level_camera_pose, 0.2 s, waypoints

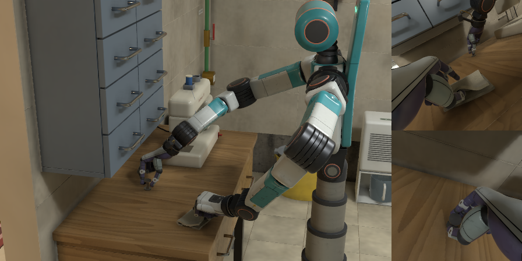R -172 878 1817, -18 92 -35, -90 -1 44, 21, tips 14 27 122, 24 62 123, 6 64 123, -8 28 64, -17 31 56. L 23 878 1578, -30 85 43, 78 48 -40, 2, tips 17 -38 122, 21 -80 123, 5 -29 85, -8 -26 73, -17 -29 64. Camera 905, 0 35 94, 100 0 0
R457719704482592465410499544021t500500500i500500500m500500500r500500500l500500500 L506719645470585543578548460002t500500500i500500500m500500500r500500500l500500500

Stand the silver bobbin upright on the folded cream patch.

R458717704483592465410500544007t502512496i499493498m500497499r500500499l501500500 L508718643470585543578548460002t498500500m500500501r501500501l501500500
